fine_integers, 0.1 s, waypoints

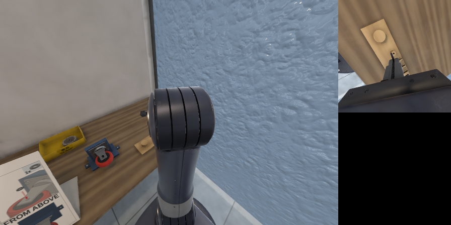R 399 -196 103, 31 6 -95, 94 -19 30, 4. Base. Camera 0 91 585, 55 -57 -61, -72 -70 0
39865,-19615,10259,22682,18923,4191,402,0,0,0

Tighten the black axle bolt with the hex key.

42122,-9036,13259,28562,18325,1908,23,-5,-47,0
